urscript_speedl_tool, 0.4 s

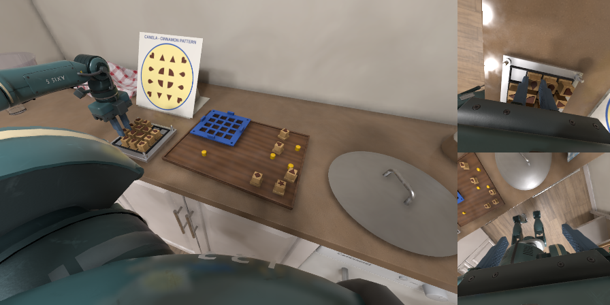R 288 -15 70, 0 100 0, 80 0 -60, 110. L -364 384 507, 1 100 0, 36 0 93, 22. Base. Head 37 44. Camera 1346, 0 70 72, 100 0 0

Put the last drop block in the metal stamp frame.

speedl(in_tool([0.000, 0.000, 0.000, 0.00, 0.00, 0.00]), a=5) # right
rq_move(0) # right
speedl(in_tool([-0.003, 0.001, -0.019, 0.00, 0.00, 0.00]), a=5) # left
rq_move(170) # left
set_base([0.000, 0.000, 0.000])
set_head([0.00, 0.00])
